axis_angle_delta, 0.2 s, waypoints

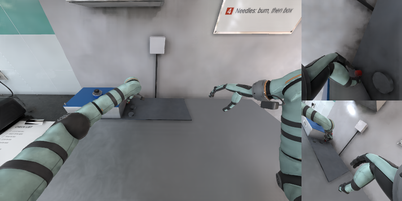R 514 -270 187, 20 26 -94, 86 41 30, 62, tips 13 2 105, 18 77 105, 3 77 105. L 722 169 33, 0 43 -90, -100 1 0, 16, tips 12 -19 105, 13 -60 106, 5 -37 62. Base. Head 1 27. Camera 180 1 446, 79 2 -61, 2 -100 -1

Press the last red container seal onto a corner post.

right position: 0.0 0.0 0.0; gripper: 6.2; middle: 0.0 0.1 0.0
left position: 0.1 0.0 -0.6; gripper: 1.6; thumb: 0.0 0.0 0.0; index: 0.0 0.0 0.0; middle: -0.1 0.0 0.0
base: 0.0 0.0 0.0
head: 0.1 0.1
